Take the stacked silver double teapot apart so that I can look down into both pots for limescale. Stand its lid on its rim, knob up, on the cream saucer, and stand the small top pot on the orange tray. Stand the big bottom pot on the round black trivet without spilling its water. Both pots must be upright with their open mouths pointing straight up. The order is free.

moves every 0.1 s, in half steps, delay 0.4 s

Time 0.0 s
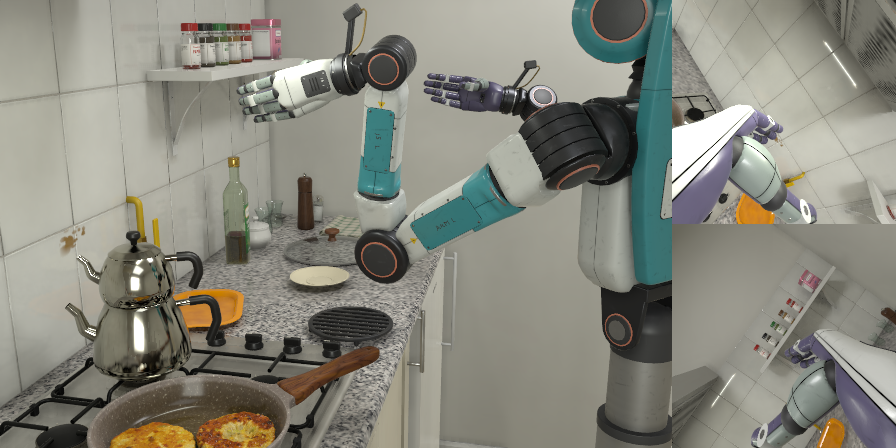C515 R562531669418483446446493584093t515490622i521603619m504605623r487605619l472601598e664590629 L473523560450512586581474552093t515510622i521397619m504395623r487394619l472398598e522591550

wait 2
Li501500500r500508502l500502501
Li502500500m501500500r500536501l501519507
R500500500 Lm502500500r501558485l504543503
Lr503561465l509561482
Li501500500r504540462l509549468
R502498498 L502498498r503517471
Ll503508483
hold
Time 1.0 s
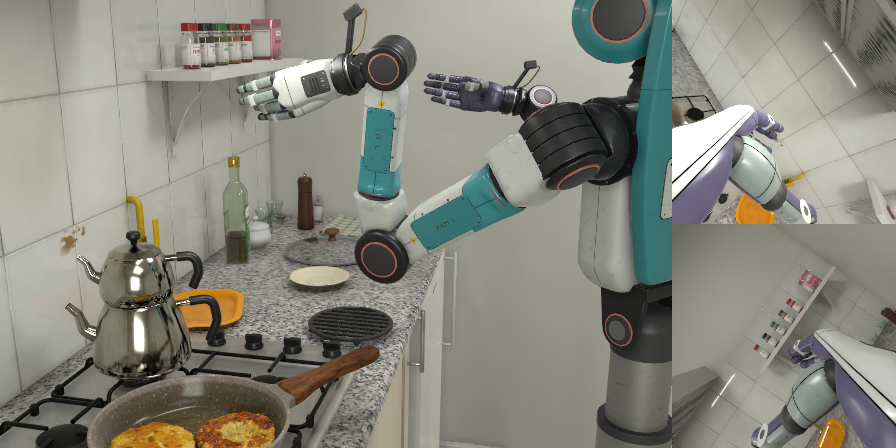C515 R562531669418483446446493584093t515490622i521603619m504605623r487605619l472601598e664590629 L473523560450512586581474552093t515510622i523397619m505395623r487428621l473418605e522592550

L500498502498500500500r500501498
L496494509493502505500r500501498l501500499
L489488520484506511500l501500499
L482486534470508516500r500500499e474494470
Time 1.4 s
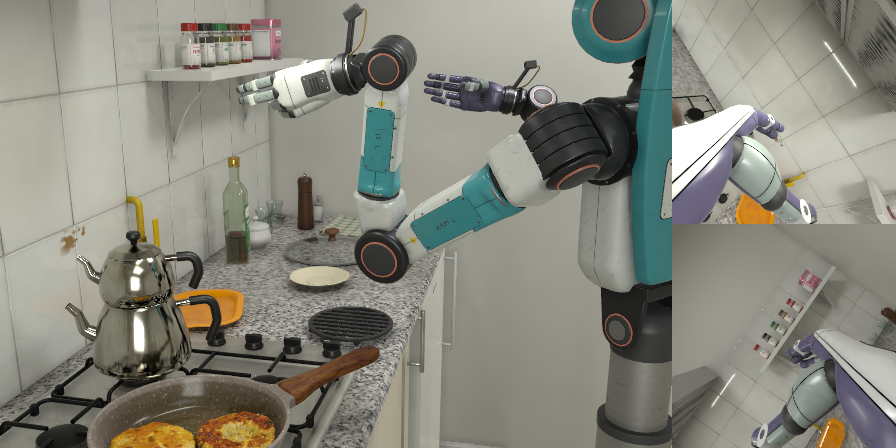C515 R562531669418483446446493584093t515490622i521603619m504605623r487605619l472601598e664590629 L473523560450512586581474552093t515510622i524397619m506395623r491468582l481466575e522591550

L474484547459510522500e463490454
L468490561448514526500e459488444
L464500570438516528500e458482439
L455518573430516527500e456478429
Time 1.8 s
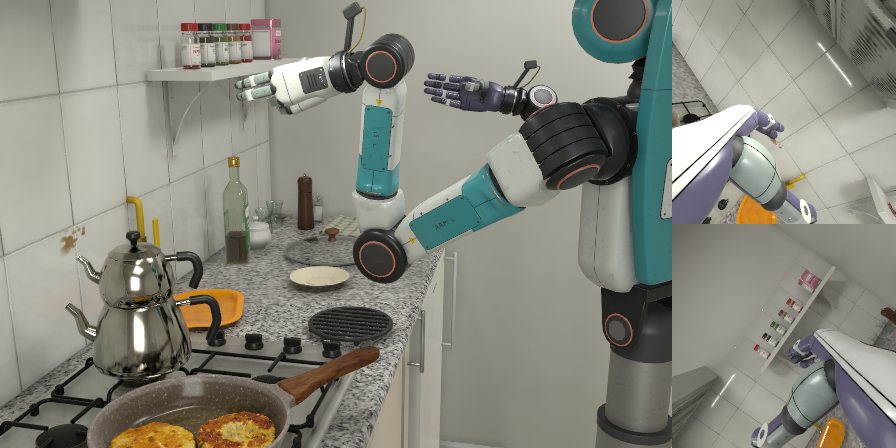C515 R562531669418483446446493584093t515490622i521603619m504605623r487605619l472601598e664590629 L472522562451516586583480551093t515510622i524397619m506395623r491469579l481468571e521591548

L444542573423518526500e455472421
L434566563417518523500e458468414
L422586543416514519500e461462412
L413604516417512515500e467460408
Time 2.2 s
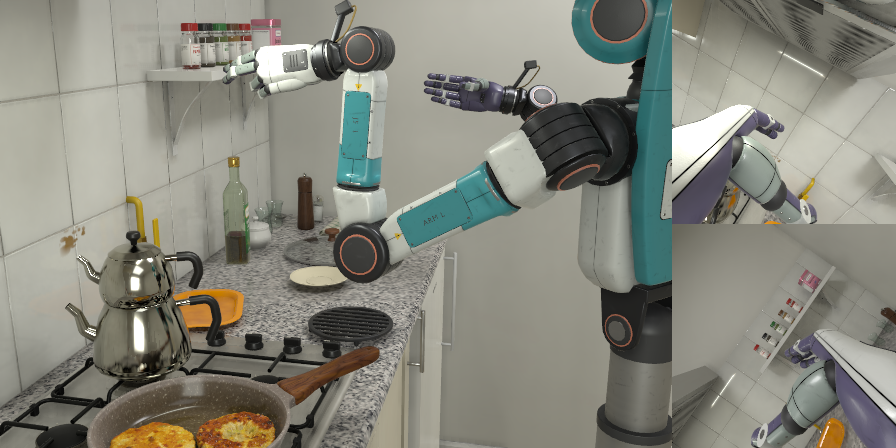C515 R562531669418483446446493584093t515490622i521603619m504605623r487605619l472601598e664590629 L465521575454540579588515544093t515510622i524397619m506395623r491469578l482468571e512588537

L406616487419510511500e473458409
L403616459422506508500e479452417
L405608434429504503500e486454421
L413596416439500499500e491458430
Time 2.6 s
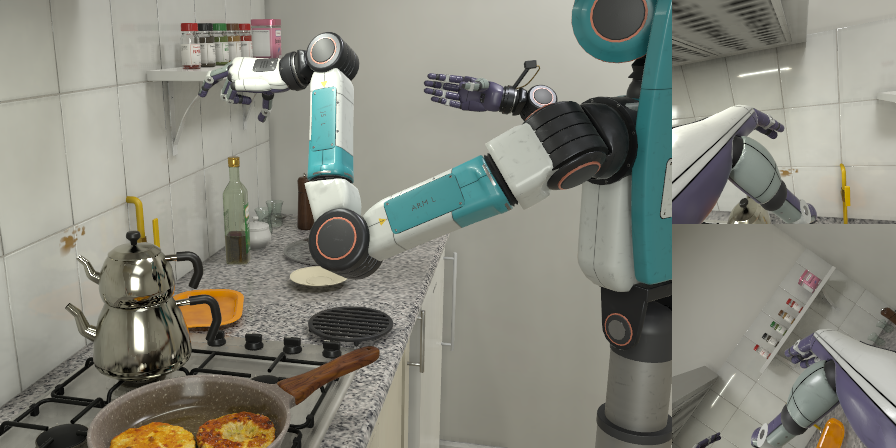C515 R562531669418483446446493584093t515490622i521603619m504605623r487605619l472601598e664590629 L451536588452573549587548513093t515510622i524397619m506395623r491469578l482468571e503580519

L424580408447498500500e495458438
L437560412457498500500e497464450
L454542427469498498500e500476465
L473524450481498497500e500482478
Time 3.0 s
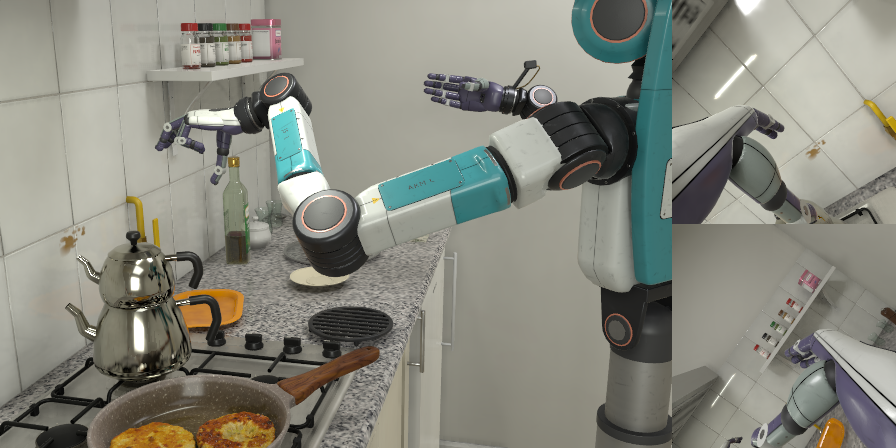C515 R562531669418483446446493584093t515490622i521603619m504605623r487605619l472601598e664590629 L430561578449586503584550478093t515510622i524397619m506395623r491469578l482468571e498571501

L487510476492498499500
hold
hold
L502498500500500500500
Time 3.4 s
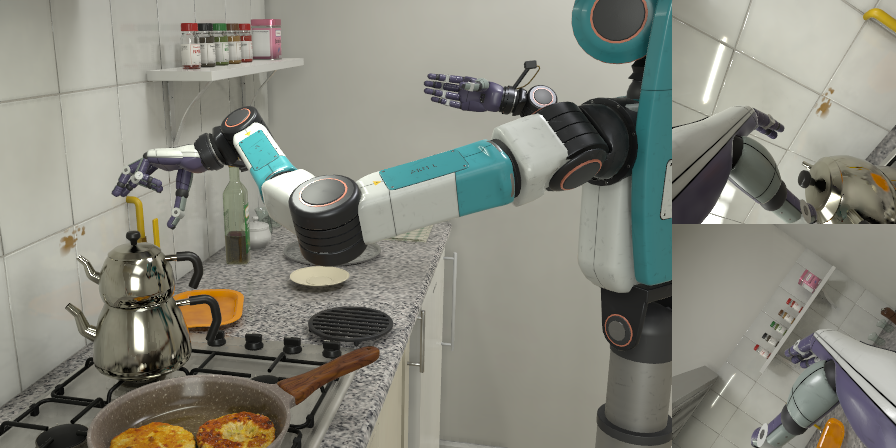C515 R562531669418483446446493584093t515490622i521603619m504605623r487605619l472601598e664590629 L416576559450583474585539464093t515510622i524397619m506395623r491469578l482468571e497563490

hold
L500502498t500496500i500503501m500503500
L500508498t500495500i500504501m500505500
L498512498t500495500
L497514496498500500500t500495500m500505500
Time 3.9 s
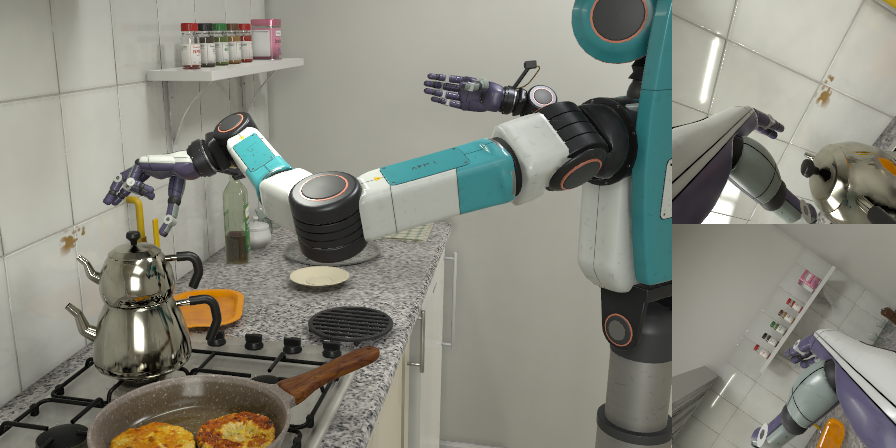C515 R562531669418483446446493584093t515490622i521603619m504605623r487605619l472601598e664590629 L414577556451582470585538463093t515510622i524397619m506395623r491469578l482468571e497562489

L499514496t500495500m500505500
L500512498t500495500i500503501m500505500
L498510498t500495500i500507502m500505500
L498512498t500495500i500510503m500505500
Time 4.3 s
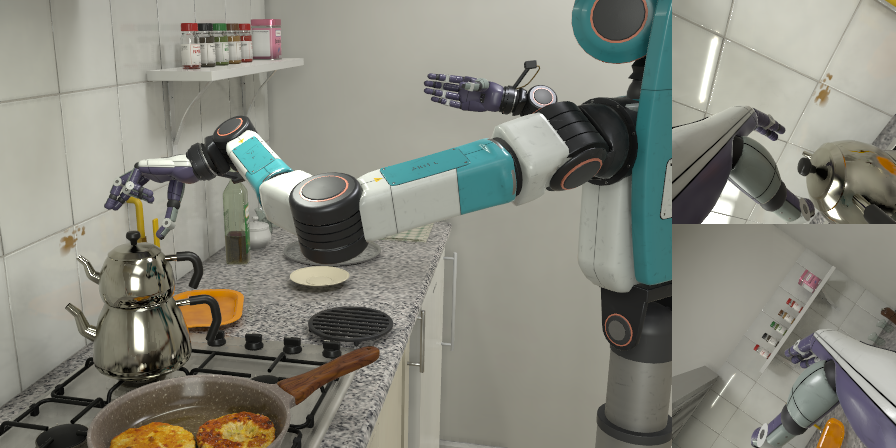C515 R562531669418483446446493584093t515490622i521603619m504605623r487605619l472601598e664590629 L414579555451582470585538463091t515505622i524400620m506399623r491469578l482468571e497562489

L500512498t500496500i500511502m500505500
L500510498t500497500i500511501m500505500
L500508498t500497500i500506500m501505500
L500508498t500497500i500504500m501505500
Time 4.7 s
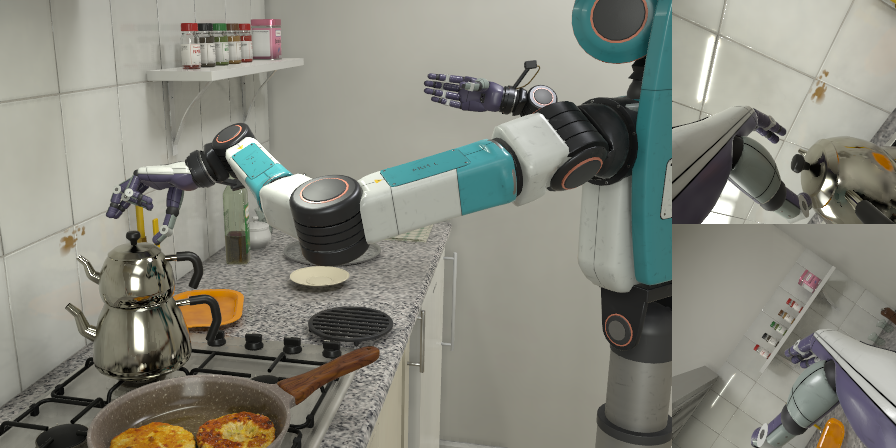C515 R562531669418483446446493584093t515490622i521603619m504605623r487605619l472601598e664590629 L413582555451582469585537463079t515499622i524405622m506406623r491469578l482468571e498563488

L500506498t500497500i500504500m500505500
L500506498t500497500i500506500m500505500
L500504500t500496500m500505500
L500504500t500495500i500505500m500505500
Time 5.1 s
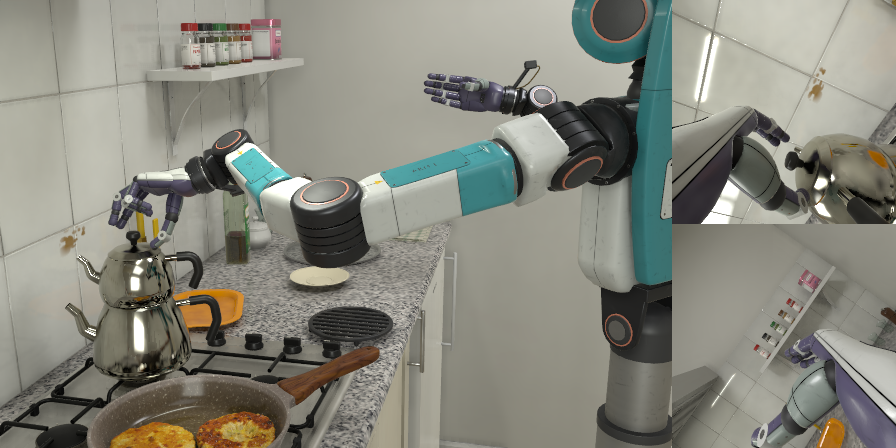C515 R562531669418483446446493584093t515490622i521603619m504605623r487605619l472601598e664590629 L413584555451582469585537463065t515495622i524417623m506412623r491469578l482468571e498564488

Lt500495500i500505500m500505500
Lt500495500i500505500m500505500
Lt500495500i500505500m500505500
Lt501494500i500505500m500505500
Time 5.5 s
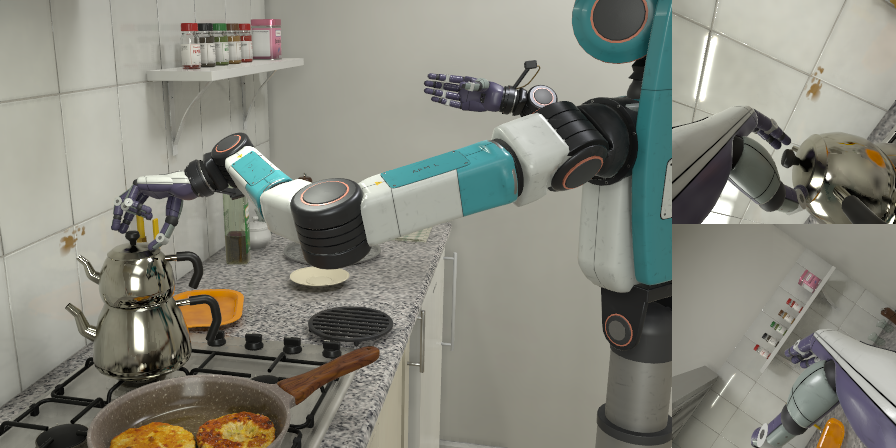C515 R562531669418483446446493584093t515490622i521603619m504605623r487605619l472601598e664590629 L413586555451582469585537463056t515491622i524422623m506418623r491469578l482468571e498564488

Lt501494500i500505500m500505500
Lt501494500m500505500
Lt501494500i500500499m500505500
Lt502494500m500505500
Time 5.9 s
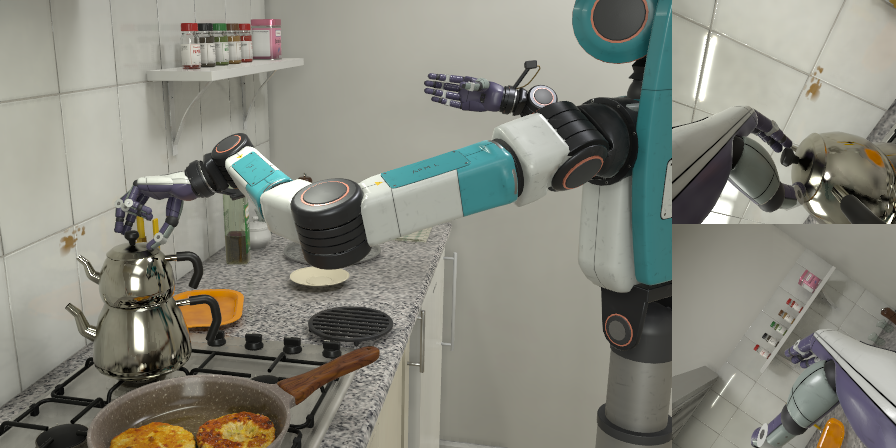C515 R562531669418483446446493584093t515490622i521603619m504605623r487605619l472601598e664590629 L413586554451582469585537463046t514487622i524429623m506424623r491469578l482468571e498564488

Lt502493500m500505500
Lt502492500i500498501m500501500
Li500496500
Lt502491499i500497500m500500499
